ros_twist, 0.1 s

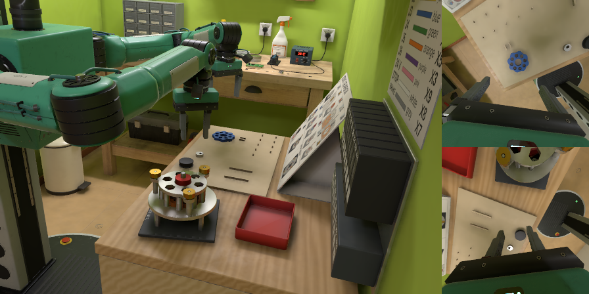R 528 -17 140, 0 0 -100, -88 -47 0, 49. L 534 321 158, 0 0 -100, -64 -77 0, 110. Camera 766 -878 503, -17 90 -41, 98 21 6

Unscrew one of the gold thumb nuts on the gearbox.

right_twist: {linear: {x: 0.072, y: -0.133, z: 0.070}, angular: {x: 0.00, y: 0.00, z: -0.52}}
right_gripper: {position: 0.049}
left_twist: {linear: {x: 0.000, y: 0.000, z: 0.000}, angular: {x: 0.00, y: 0.00, z: 0.00}}
left_gripper: {position: 0.110}
